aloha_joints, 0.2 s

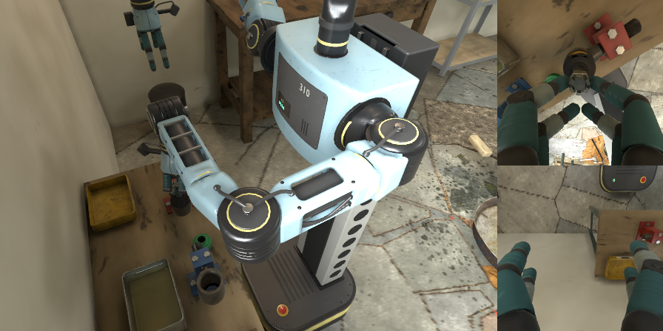R joints 19 121 -7 114 -58 91 107, 352 -408 334, 0 0 -100, 0 100 0, 112, tips 19 -66 131, 19 66 131, -19 66 131, -19 -66 131. L joints 83 10 -86 96 -96 93 -39, 395 -48 159, -1 0 -100, -58 -82 0, 19, tips 19 17 131, 19 -19 131, -19 -8 128, -19 10 128. Torso joints 731. Base. Camera 457 494 778, -28 -63 -72, -91 41 0
[1.447, 0.172, -1.506, 1.676, -1.683, 1.625, -0.688, 0.17, 0.019, 0.017, 0.131, 0.019, -0.019, 0.131, -0.019, -0.008, 0.128, -0.019, 0.010, 0.128, 0.329, 2.104, -0.115, 1.992, -1.009, 1.582, 1.874, 1.00, 0.019, -0.066, 0.131, 0.019, 0.066, 0.131, -0.019, 0.066, 0.131, -0.019, -0.066, 0.131, 0.731, 0.000, 0.000, 0.000]

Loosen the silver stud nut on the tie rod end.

[1.437, 0.147, -1.498, 1.671, -1.703, 1.640, -0.285, 0.04, 0.019, 0.011, 0.129, 0.019, -0.010, 0.128, -0.019, -0.009, 0.128, -0.019, 0.012, 0.129, 0.331, 2.105, -0.116, 1.993, -1.009, 1.582, 1.875, 1.00, 0.019, -0.066, 0.131, 0.019, 0.066, 0.131, -0.019, 0.066, 0.131, -0.019, -0.066, 0.131, 0.731, 0.000, 0.000, 0.000]
